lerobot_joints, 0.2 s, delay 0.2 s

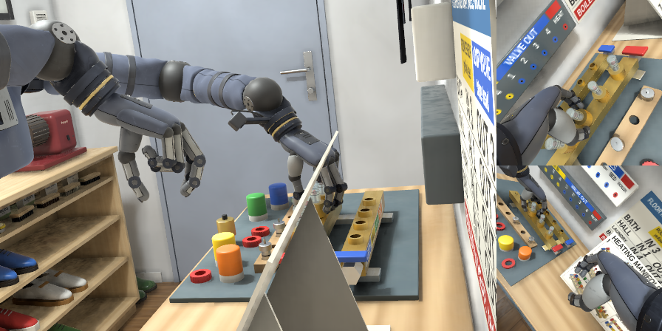R joints 98 69 -95 133 -118 67 -121, 458 -220 214, 0 1 -100, 98 20 0, 40, tips 15 19 124, 24 74 125, 7 74 125, -10 40 66, -22 39 59. L joints 73 32 -84 82 63 -50 22, 639 91 81, 0 0 -100, -84 55 0, 38, tips 16 -20 124, 23 -73 125, 6 -73 125, -10 -40 62, -21 -39 56. Torso joints 755. Base. Camera 689 -989 399, -15 97 -21, 98 12 -14
{"right_j1.pos": 97.6, "right_j2.pos": 69.4, "right_j3.pos": -95.5, "right_j4.pos": 133.4, "right_j5.pos": -117.8, "right_j6.pos": 67.4, "right_j7.pos": -121.3, "right_grip.pos": 42, "right_thumb_x.pos": 15.1, "right_thumb_y.pos": 19.0, "right_thumb_z.pos": 124.2, "right_index_x.pos": 23.7, "right_index_y.pos": 74.4, "right_index_z.pos": 124.9, "right_middle_x.pos": 6.5, "right_middle_y.pos": 74.4, "right_middle_z.pos": 124.7, "right_ring_x.pos": -10.2, "right_ring_y.pos": 40.5, "right_ring_z.pos": 65.9, "right_little_x.pos": -21.8, "right_little_y.pos": 38.9, "right_little_z.pos": 59.4, "left_j1.pos": 72.7, "left_j2.pos": 32.1, "left_j3.pos": -84.2, "left_j4.pos": 82.2, "left_j5.pos": 62.6, "left_j6.pos": -49.8, "left_j7.pos": 22.4, "left_grip.pos": 39, "left_thumb_x.pos": 15.7, "left_thumb_y.pos": -20.4, "left_thumb_z.pos": 124.1, "left_index_x.pos": 23.2, "left_index_y.pos": -72.9, "left_index_z.pos": 125.0, "left_middle_x.pos": 6.5, "left_middle_y.pos": -73.1, "left_middle_z.pos": 124.8, "left_ring_x.pos": -10.0, "left_ring_y.pos": -40.1, "left_ring_z.pos": 62.0, "left_little_x.pos": -21.3, "left_little_y.pos": -39.2, "left_little_z.pos": 56.1, "t1.pos": 754.6, "forward.pos": 0.0, "left.pos": 0.0, "turn_left.pos": 0.0}

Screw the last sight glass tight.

{"right_j1.pos": 97.6, "right_j2.pos": 69.4, "right_j3.pos": -95.5, "right_j4.pos": 133.4, "right_j5.pos": -117.9, "right_j6.pos": 67.4, "right_j7.pos": -121.3, "right_grip.pos": 42, "right_thumb_x.pos": 15.3, "right_thumb_y.pos": 19.1, "right_thumb_z.pos": 124.2, "right_index_x.pos": 23.7, "right_index_y.pos": 74.6, "right_index_z.pos": 124.9, "right_middle_x.pos": 6.6, "right_middle_y.pos": 74.2, "right_middle_z.pos": 124.4, "right_ring_x.pos": -10.3, "right_ring_y.pos": 40.8, "right_ring_z.pos": 65.9, "right_little_x.pos": -21.5, "right_little_y.pos": 38.9, "right_little_z.pos": 59.4, "left_j1.pos": 70.4, "left_j2.pos": 25.1, "left_j3.pos": -82.1, "left_j4.pos": 85.2, "left_j5.pos": 37.4, "left_j6.pos": -74.8, "left_j7.pos": 72.9, "left_grip.pos": 39, "left_thumb_x.pos": 15.5, "left_thumb_y.pos": -20.3, "left_thumb_z.pos": 124.1, "left_index_x.pos": 23.6, "left_index_y.pos": -72.1, "left_index_z.pos": 124.9, "left_middle_x.pos": 6.5, "left_middle_y.pos": -72.7, "left_middle_z.pos": 124.8, "left_ring_x.pos": -10.0, "left_ring_y.pos": -40.2, "left_ring_z.pos": 65.4, "left_little_x.pos": -21.4, "left_little_y.pos": -39.1, "left_little_z.pos": 58.5, "t1.pos": 754.6, "forward.pos": -0.1, "left.pos": 0.0, "turn_left.pos": 0.0}
